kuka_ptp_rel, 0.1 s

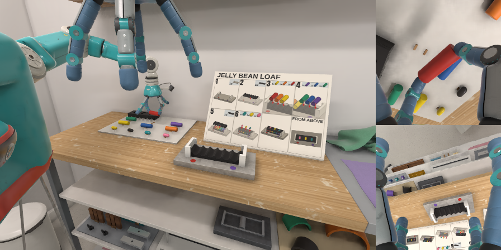R joints 108 29 -58 92 111 -106 2, 354 -3 327, 0 0 -100, 0 100 0, 126, tips 0 -73 123, 72 0 123, 0 72 123, -72 0 123. L joints 29 104 -48 90 -74 70 -45, 343 629 82, 0 0 -100, 75 -66 0, 51, tips 0 33 124, 102 0 102, 0 -32 124, -104 0 100. Torso joints 456. Base. Camera 381 -248 348, 13 92 -37, 99 -14 -1

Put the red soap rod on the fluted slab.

R: PTP_REL {A1 0.01, A2 -0.04, A3 -0.01, A4 -0.05, A5 -0.01, A6 -0.01, A7 -0.01}
L: PTP_REL {A1 1.46, A2 -1.55, A3 0.83, A4 1.83, A5 -1.83, A6 1.62, A7 -0.32}
L: GRIP(36.4)
